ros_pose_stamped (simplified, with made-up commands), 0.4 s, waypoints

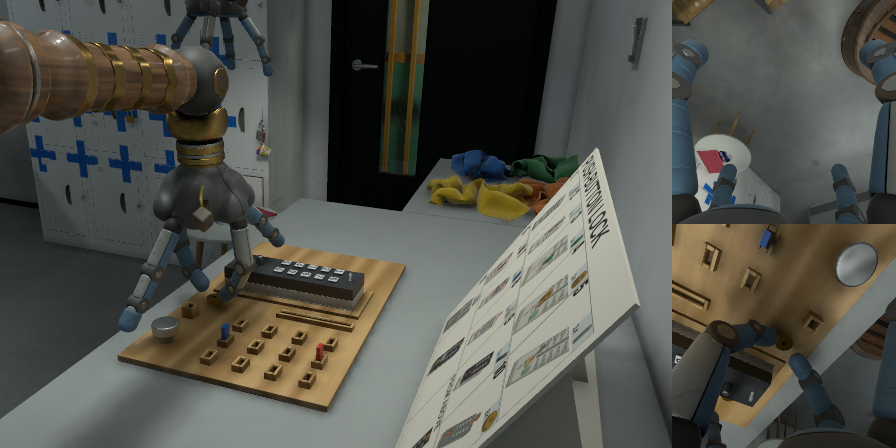R 628 -56 40, 3 5 -100, -87 50 0, 26, tips 0 -24 178, 141 0 162, 0 22 177, -144 0 160. L 489 543 284, 0 0 -100, 0 -100 0, 195, tips 0 110 179, 110 0 179, 0 -110 179, -110 0 179. Camera 839 -767 402, -5 94 -34, 100 7 3
right_pose: {position: {x: 0.6284, y: -0.0560, z: 0.0401}, orientation: {x: -0.501, y: 0.865, z: 0.014, w: 0.024}}
right_gripper: {position: 0.0262}
right_thumb: {thumb_x: 0.0000, thumb_y: -0.0238, thumb_z: 0.1781}
right_index: {index_x: 0.1411, index_y: 0.0002, index_z: 0.1620}
right_middle: {middle_x: -0.0002, middle_y: 0.0220, middle_z: 0.1774}
right_ring: {ring_x: -0.1436, ring_y: -0.0001, ring_z: 0.1596}
left_pose: {position: {x: 0.4891, y: 0.5429, z: 0.2840}, orientation: {x: -1.000, y: 0.000, z: 0.001, w: 0.000}}
left_gripper: {position: 0.1954}
left_thumb: {thumb_x: 0.0000, thumb_y: 0.1098, thumb_z: 0.1788}
left_index: {index_x: 0.1099, index_y: 0.0000, index_z: 0.1788}
left_middle: {middle_x: 0.0000, middle_y: -0.1099, middle_z: 0.1788}
left_ring: {ring_x: -0.1099, ring_y: 0.0000, ring_z: 0.1788}

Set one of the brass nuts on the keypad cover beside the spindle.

right_pose: {position: {x: 0.6286, y: -0.0563, z: 0.0280}, orientation: {x: -0.501, y: 0.865, z: 0.014, w: 0.024}}
right_gripper: {position: 0.0301}
right_thumb: {thumb_x: 0.0000, thumb_y: -0.0249, thumb_z: 0.1786}
right_index: {index_x: 0.1461, index_y: 0.0002, index_z: 0.1570}
right_middle: {middle_x: -0.0002, middle_y: 0.0248, middle_z: 0.1783}
right_ring: {ring_x: -0.1456, ring_y: -0.0001, ring_z: 0.1576}
left_pose: {position: {x: 0.4893, y: 0.5429, z: 0.2839}, orientation: {x: -1.000, y: 0.000, z: 0.001, w: 0.000}}
